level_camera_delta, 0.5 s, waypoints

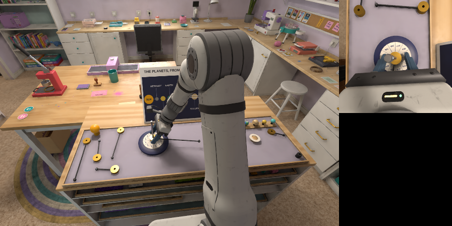R -78 603 493, -49 87 -9, -17 0 98, 50. Base. Camera 658, 0 67 74, 100 0 0

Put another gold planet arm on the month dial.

R498350498500477500500 B500500500
